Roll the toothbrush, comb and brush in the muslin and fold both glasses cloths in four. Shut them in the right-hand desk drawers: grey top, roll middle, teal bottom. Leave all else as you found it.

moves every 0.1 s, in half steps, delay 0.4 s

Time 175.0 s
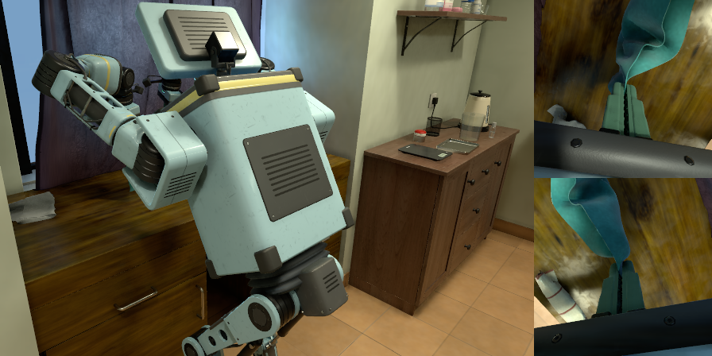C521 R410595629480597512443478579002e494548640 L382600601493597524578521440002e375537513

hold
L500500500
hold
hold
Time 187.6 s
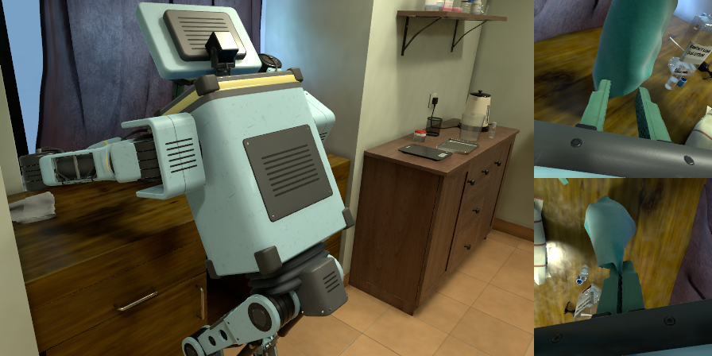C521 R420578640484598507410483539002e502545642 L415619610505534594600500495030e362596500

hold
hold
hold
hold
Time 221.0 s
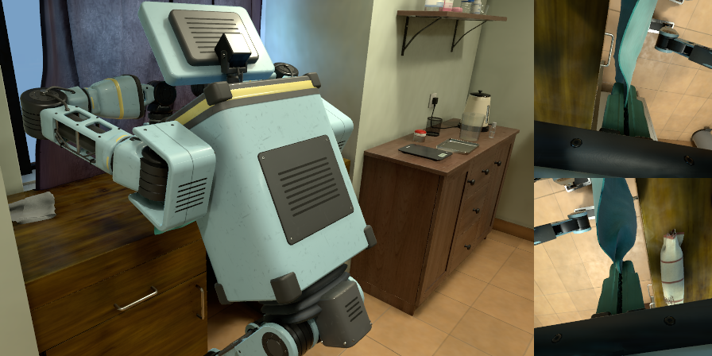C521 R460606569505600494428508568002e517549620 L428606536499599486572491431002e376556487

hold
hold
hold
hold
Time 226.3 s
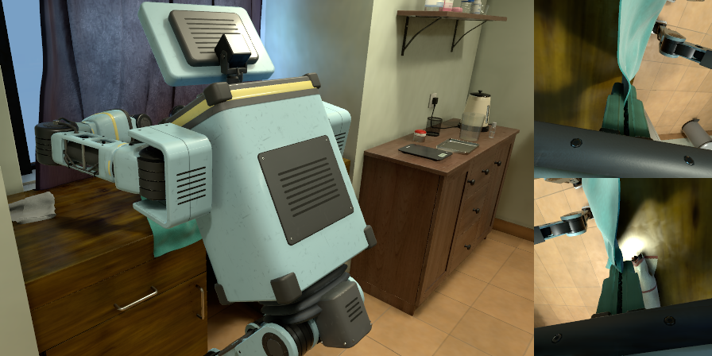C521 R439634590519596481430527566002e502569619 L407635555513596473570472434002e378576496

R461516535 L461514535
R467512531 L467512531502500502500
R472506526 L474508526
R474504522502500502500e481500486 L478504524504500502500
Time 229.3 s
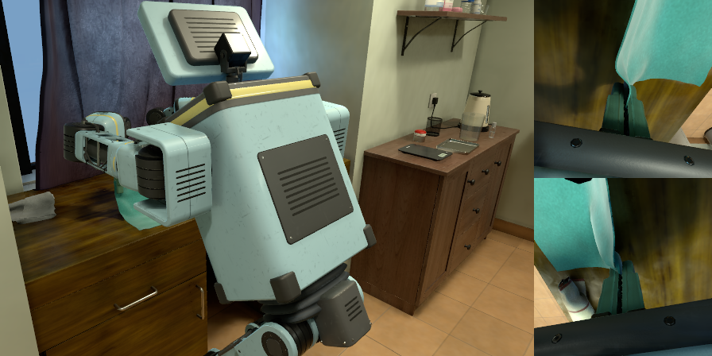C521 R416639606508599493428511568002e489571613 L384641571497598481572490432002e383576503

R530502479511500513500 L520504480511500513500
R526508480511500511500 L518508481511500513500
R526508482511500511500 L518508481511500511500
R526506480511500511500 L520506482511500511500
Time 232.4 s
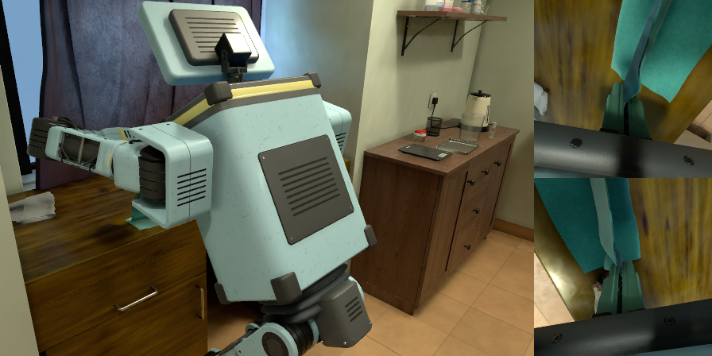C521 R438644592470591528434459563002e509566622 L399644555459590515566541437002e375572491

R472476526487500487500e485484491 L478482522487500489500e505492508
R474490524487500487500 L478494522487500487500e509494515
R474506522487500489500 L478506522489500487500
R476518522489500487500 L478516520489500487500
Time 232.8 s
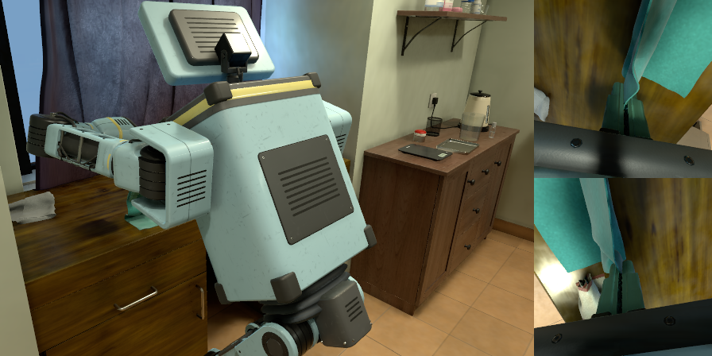C521 R432639596477595521431469565002e508563621 L395640559466594508569531435002e375570491

R476516524489500487500 L478514520489500487500
R476514524489500487500 L480512520487500487500
R476514522487500489500 L480514520487500487500
R476516522487500489500 L478514522489500489500
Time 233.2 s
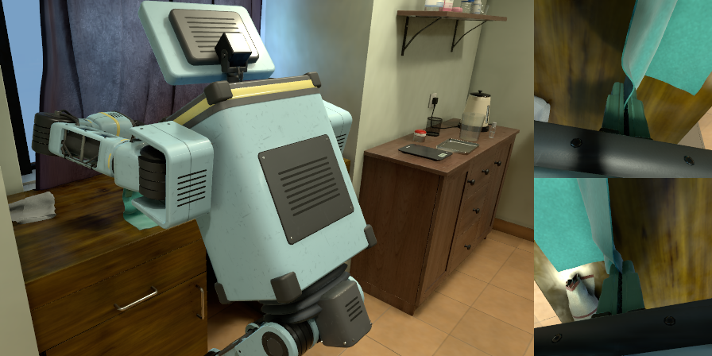C521 R426639602488599511428484568002e504564620 L390641564477597498572516432002e377571494

R478514520491500489500 L480512518491500489500
R494510503498500496500 L495508506496500498500
R513506487504500504500 L511506491504500504500
R524502482507500509500 L520504482507500509500
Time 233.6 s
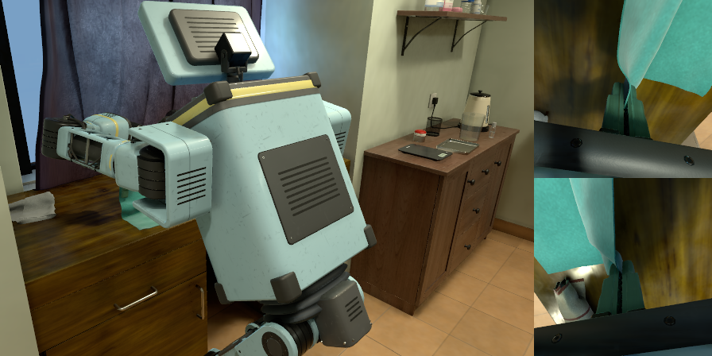C521 R421642606496600502427495569002e497569617 L386643568485598491573505431002e380575499

R524502482509500509500 L520504480509500509500
R522504482509500509500e523486510 L520504480509500509500
R522506482507500509500e521484508 L518502479507500509500e489486483
R524506480509500511500 L520504480509500511500
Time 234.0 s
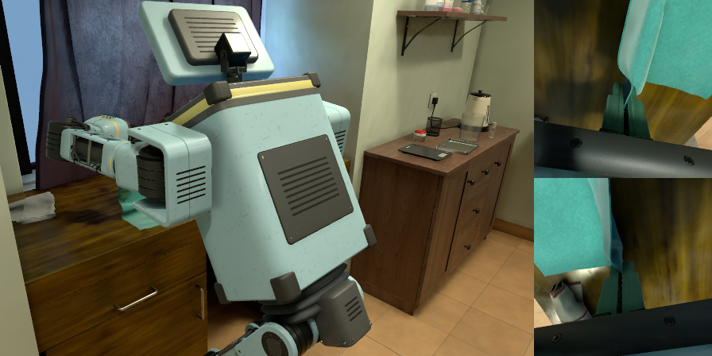C521 R422643605495600504427494568002e498569618 L387645568484598491573506431002e380575499

R524506478511500513500 L522506480511500511500
R526510478513500513500 L522510480513500513500
R526510480513500513500 L520508480513500513500
R526510476513500513500 L520508480513500513500
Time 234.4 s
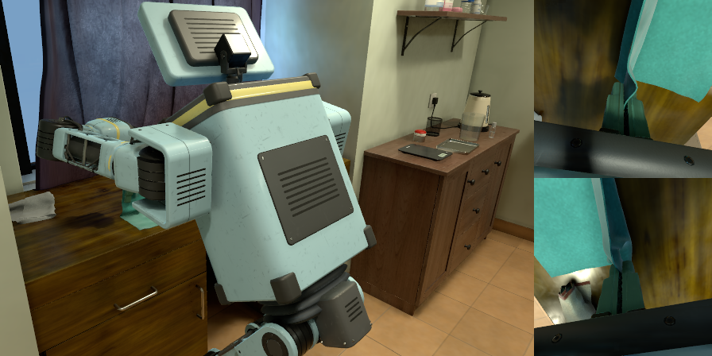C521 R427644601487599511428483568002e503566620 L391646563476597498572516432002e377573495

R524510476513500513500 L520506480513500513500
R520510482511500511500 L516510483511500513500
R517512487511500511500 L511512487509500513500
R515514487511500509500 L509512489509500511500
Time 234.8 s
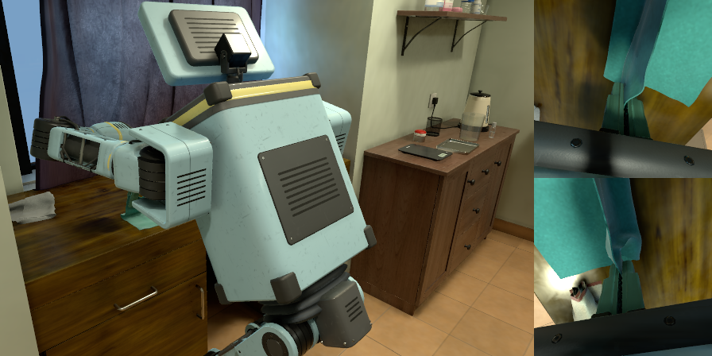C521 R433647596478595520431470565002e507566621 L396648559467594508569530434002e376573492

R515512485509500509500e494506497 L509510489509500511500
R513510487509500511500 L511510489509500511500
R515510487509500511500 L511510489509500511500
R517514487509500511500 L511512489509500509500
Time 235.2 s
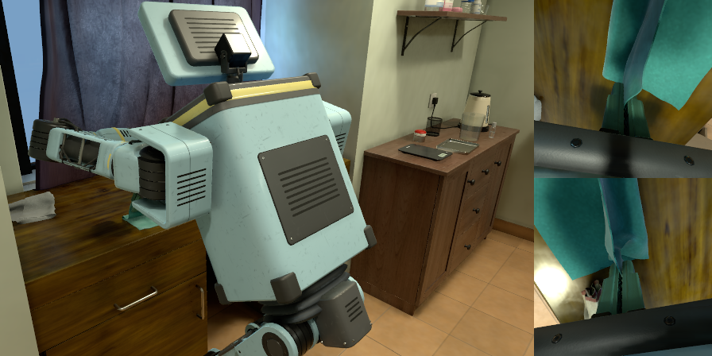C521 R437649593470591528433459562002e508568622 L399650556459590515566541437002e375574491

R515512487509500509500 L511510491509500509500
R509506493507500507500 L507508493505500507500e503498508
Le502496504
R500500500500500500500
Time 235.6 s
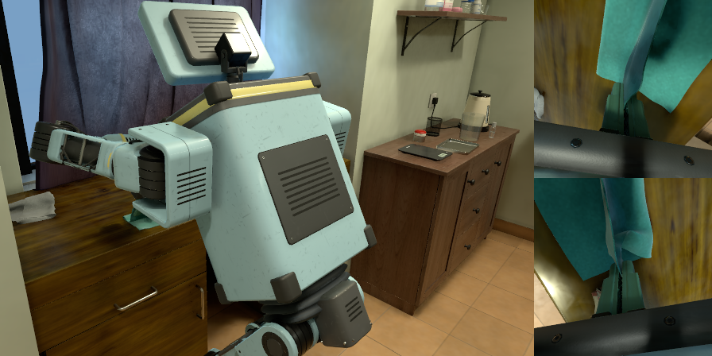C521 R440652590462586534437449559002e508570622 L401652553452585522563551441002e376576492

hold
hold
hold
hold
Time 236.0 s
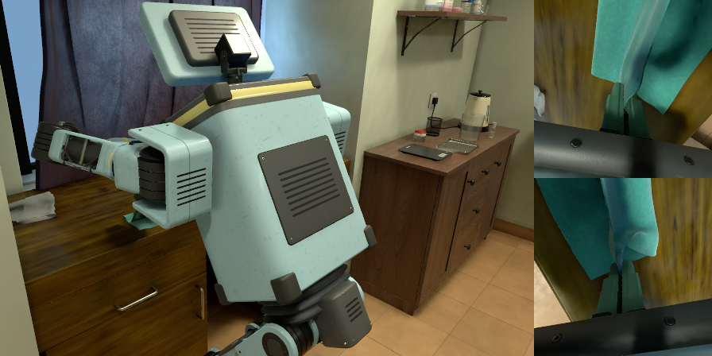C521 R441652589461584536438446558002e507572622 L402653553450583523561553442002e376576493

R504504496504500504500 L502502498504500502500
R509508493505500507500 L507506495508500505500
R511510493505500507500 L509508493507500507500
R511508493507500507500 L509508493507502507500
R511508493507500507500e492512497 L507508493507502507500
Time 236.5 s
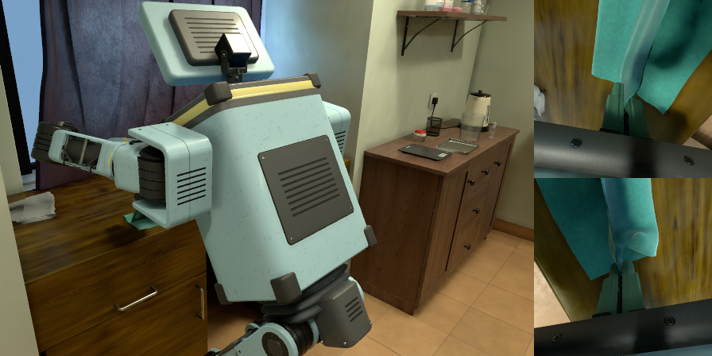C521 R441653588459583537439445557002e507572622 L402653552449583524561555442002e376576493

R511508491507500507500e490510497 L507508491507502507500
R511508491507500507500e490512497 L507508493507500507500
R511510491505500507500 L507508493508500505500
R511510493505500507500 L507508493508502505500
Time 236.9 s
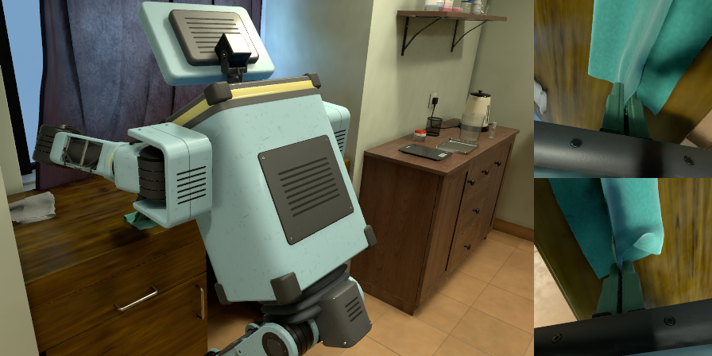C521 R444655587455580541442439555002e506576622 L404655551446579530558560445002e377579494

R511510493507500507500 L505506492507502507500
R506506497 L503504494
hold
hold
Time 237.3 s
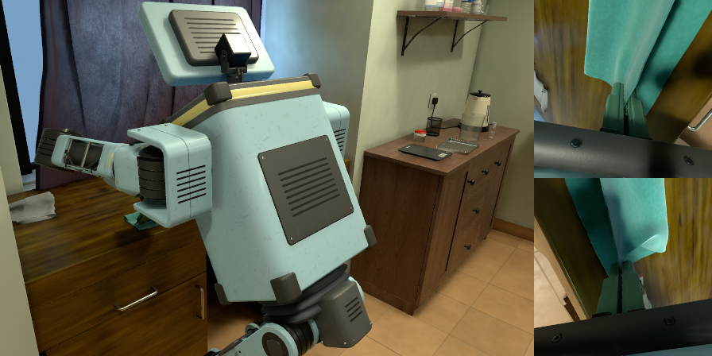C521 R446656585452576544445435552002e504579621 L405656549444575534555565448002e377581494

hold
R502500500
R502500500500500502514 L500500500500500500514
R502500500500500502510 L500500500500500500510
R500500500500500500500
hold
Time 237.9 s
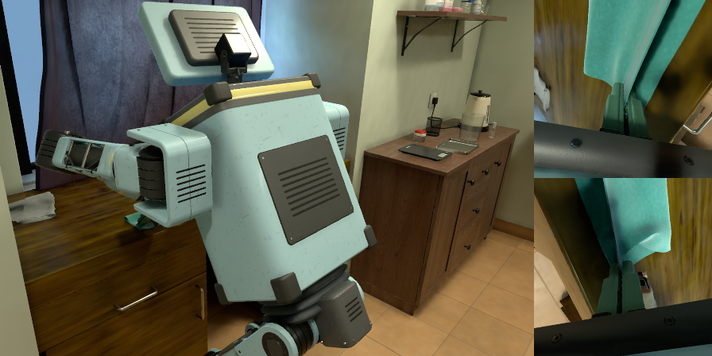C521 R446657585451574546446433551002e504580621 L406657549442574535554567449002e377582495

hold
hold
hold
hold
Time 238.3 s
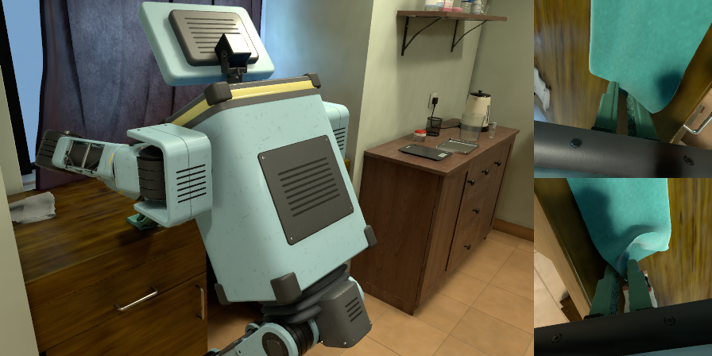C521 R447657585451574546446433551012e504581621 L406657549442574535554567449012e377582495

R502498500 L500498498
R506494497 L507494493
R513490493 L513490485
R515488489 L516490481
R515488489 L516488481
R515490489 L516488481e505496507
R513490491 L516486483e503490506
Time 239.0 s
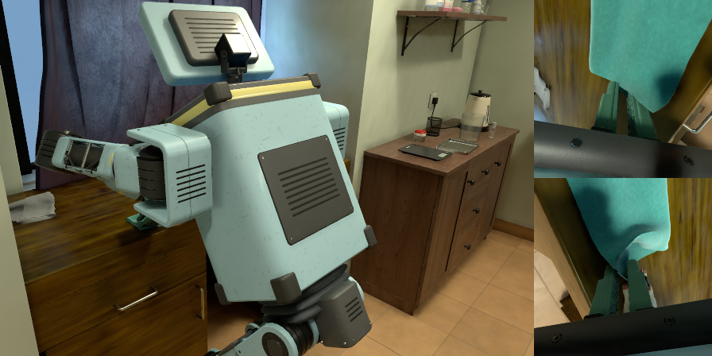C521 R448656584451574546446433551012e504580621 L407656548442574535554567449012e377582495

R507478491493500493500 L513476485495500493500
R501462490487500487500 L511462487487498487500
R497454490485500485500e510444503 L507452485485498485500
R499452490485500483500 L507450485485500485500
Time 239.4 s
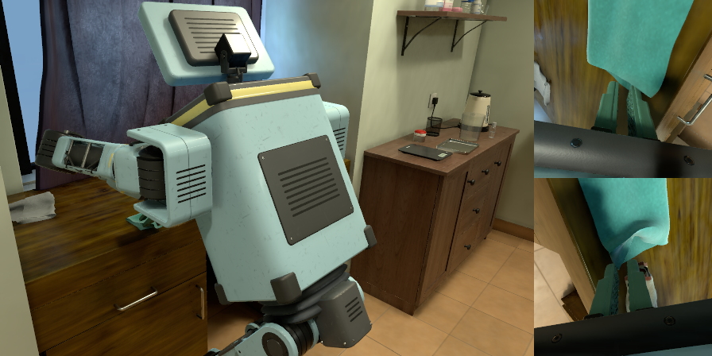C521 R451654582451574545446433551012e505580621 L411653543442574535554567448012e378581495

R499452492485500483500 L507452487485500485500
R497456494485500485500 L507456491485500485500
R496474496 L505474494
R498490498 L502492498496500496500
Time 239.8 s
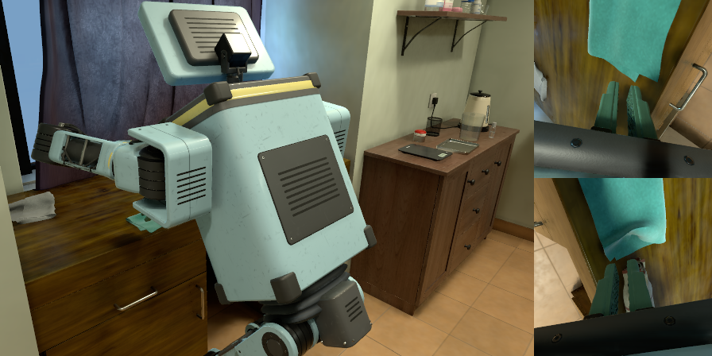C521 R451645580459583538439444557012e507569622 L413644540450582528560556443012e375574491

L500500500
L500500500500500500500
L500500500e502492502
Le509470509
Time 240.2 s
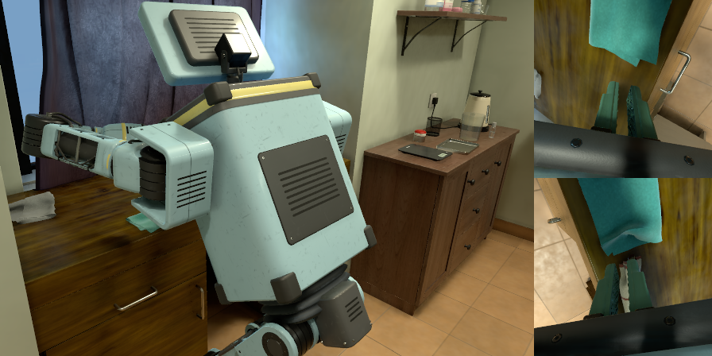C521 R451639579465588532436452560012e509564622 L414638538456587522564547439012e374570488

Le513448513
Le519436514
Le519438512
Le525440514
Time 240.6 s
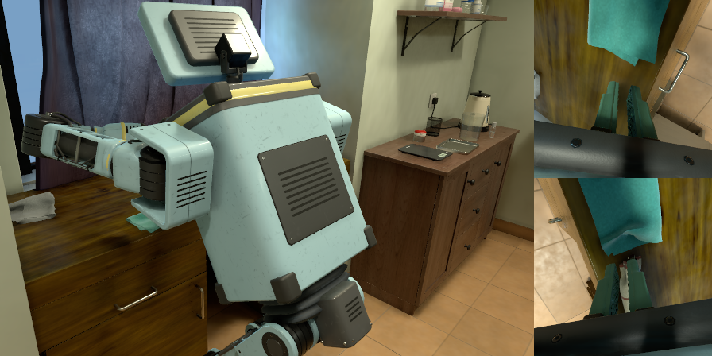C521 R451638579465588532436452560012e509564622 L414638538457587522564547439012e374567488

Le523448512
hold
hold
hold
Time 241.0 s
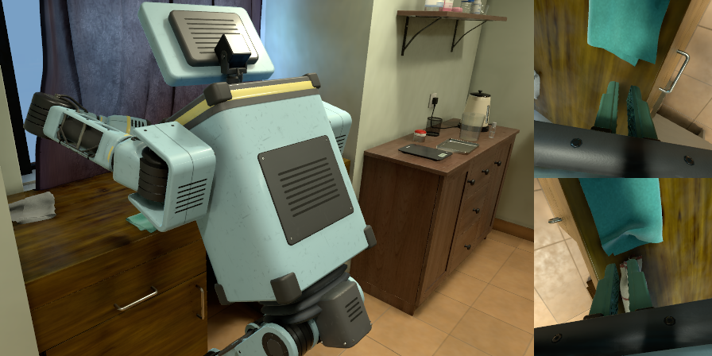C521 R451639579465588532436452560012e509564622 L414638538456587522564547439012e379554491

R495516506491500489488 L502516502493500489488
R491530509480500478500 L504530504484500478500
R489536511476500476500 L504536504480500472500
R489534511478500478500 L506536505480502472500
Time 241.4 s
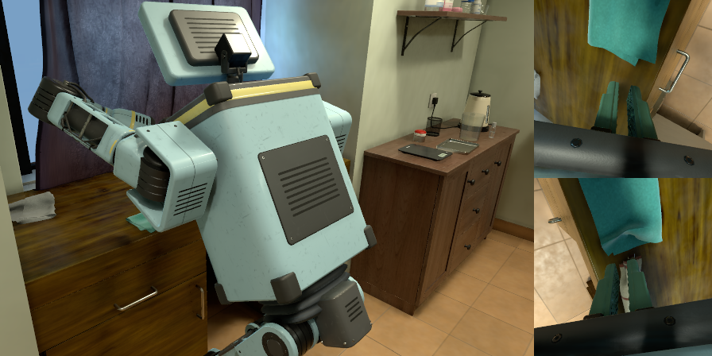C521 R451639579465588532436452560012e509564622 L414638538456587522564547439012e380550492

R489534513478500476500 L508536503482502472500e491524493
R491534513476500476500e492514499 L508534505482500472500e488528495
R491532511476500478500 L506532505480500472500e490536497
R491532509480500480500 L504532504482502474500e492534499
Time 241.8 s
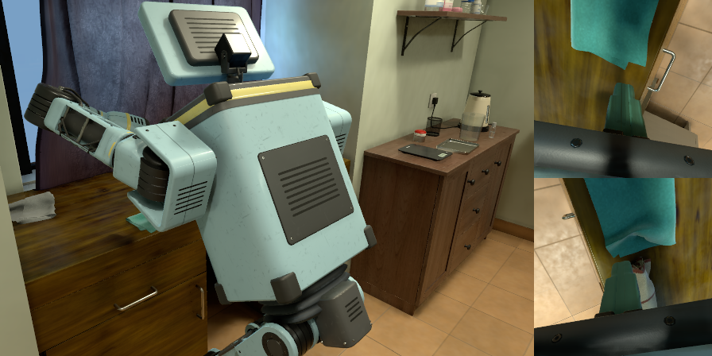C521 R449645580478595520430470565000e510567623 L414644539471595512570530435000e377556489

R496532504487500487500 L502532500489502485500
R500526502 L500528500
R500522500 L500528498500500500500
R502522500 L500526498
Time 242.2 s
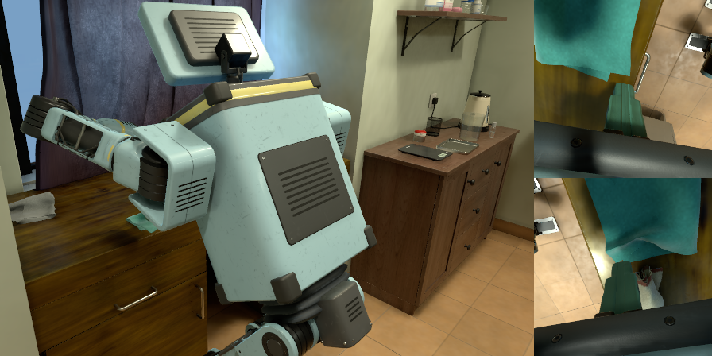C521 R447653583497600502427497569000e508571622 L416652540493600497573503432000e375563489

R500514500 L500516500
hold
R500500500 L500500500
hold
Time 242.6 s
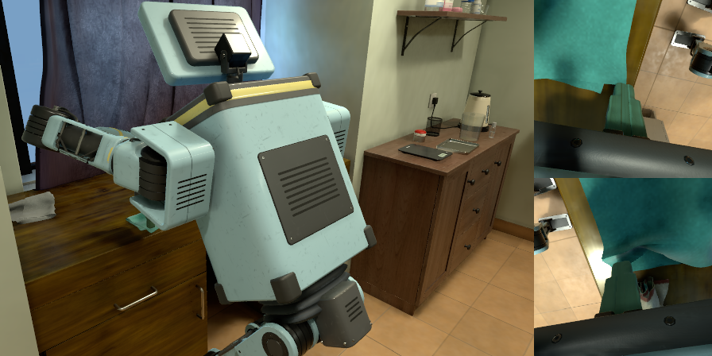C521 R447658583499600500427500569000e507575622 L416658540495600495573500431000e375567490

hold
R500504500 L500504502
R502508500 L502508502
R502510500 L502510502
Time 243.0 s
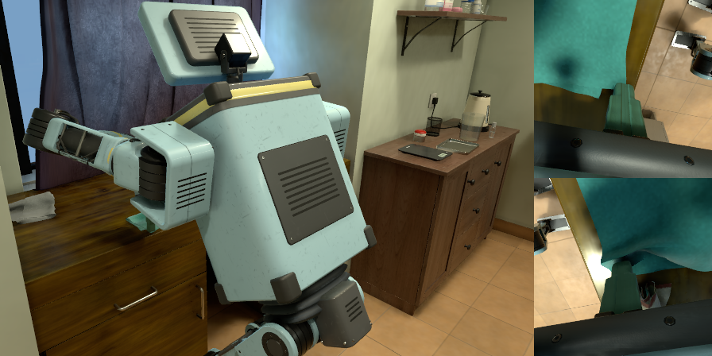C521 R447659583499600500427499569000e507575622 L416659540495600495573500431000e375568490

R502508500 L502510502
hold
R502504500500500498500
hold
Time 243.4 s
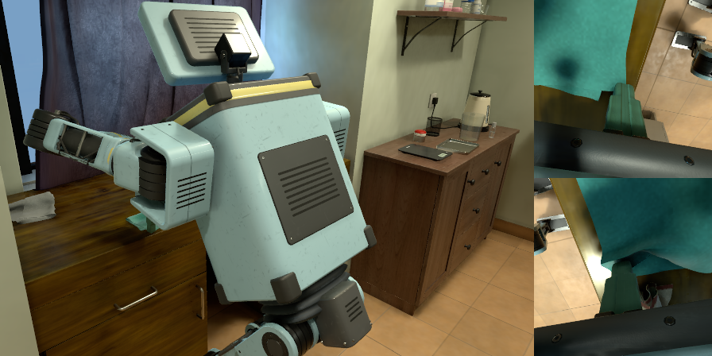C521 R447660583499600500427499569000e507576622 L416660540495600495573500431000e375569491

hold
L496506500
L492506497
L488504497
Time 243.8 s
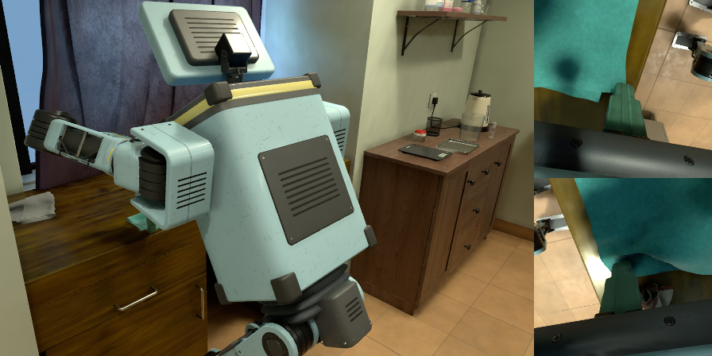C521 R447660583499600500427499569000e507576622 L416660540495600495573500431000e375569491

L486504495
L486504495
L488504495
L488504497
L488504499
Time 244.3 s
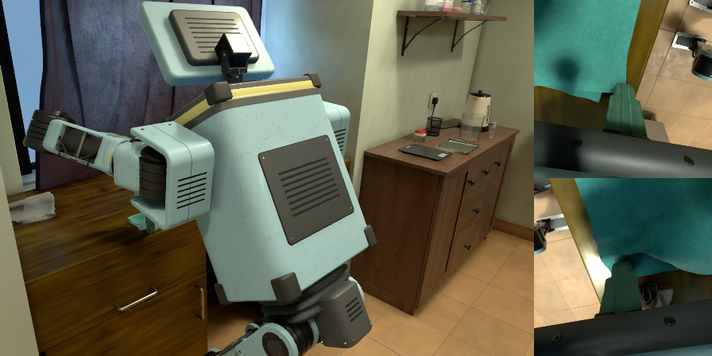C521 R447660583499600500427499569000e507576622 L415660540495600495573500431000e375569489

L490504501
L490504501
L490504499
L490504499
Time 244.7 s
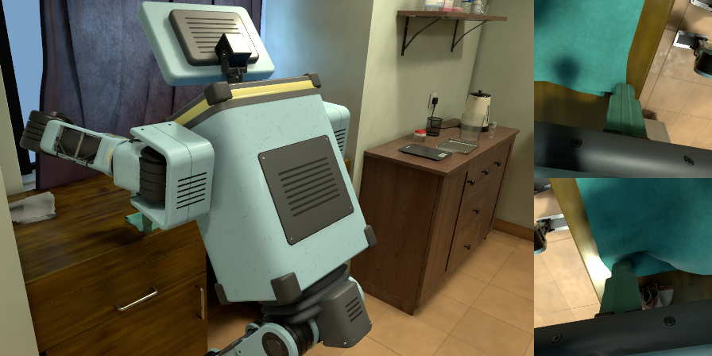C521 R447660583499600500427499569000e507576622 L413660540495600495573500431000e374569488

hold
hold
hold
R498482498500500500526 L500484500500500504526e505480507
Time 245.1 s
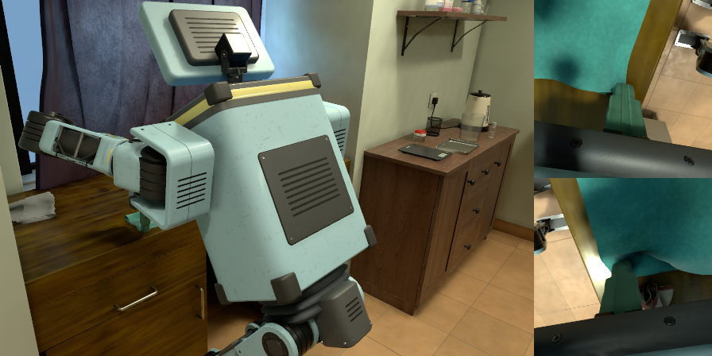C521 R447660583499600500427499569000e507576622 L411660540495600495573500431000e374569487

R494460495 L500462500499500508500
R490448495 L502448500501500510500
R493448493 L502448498501500510500
R493446493e496468496 L500450498501500510500
